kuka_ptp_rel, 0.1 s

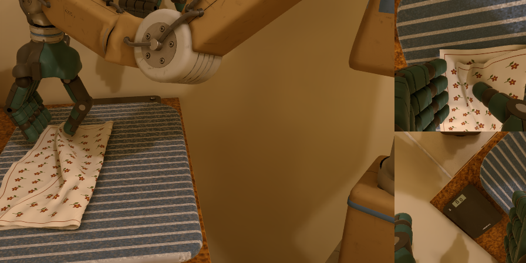R joints 67 -7 49 7 -111 -65, 646 5 266, 0 0 -100, 0 100 0, 156, tips 0 -96 181, 43 93 184, 14 93 184, -14 93 184, -43 93 184. L joints 41 21 64 17 -99 39, 642 351 124, 8 6 -99, -79 -61 -10, 40, tips 0 34 180, 43 -31 184, 14 -31 184, -14 -31 184, -43 -31 184. Torso joints 739. Camera -94 785 515, 56 -69 -46, -78 -62 -1

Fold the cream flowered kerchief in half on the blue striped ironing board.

R: PTP_REL {A1 -0.04, A2 -0.02, A3 0.09, A4 -0.03, A5 -0.05, A6 0.01}
L: PTP_REL {A1 0.81, A2 1.13, A3 -0.41, A4 2.16, A5 -2.07, A6 -0.18}
L: GRIP(39.9)
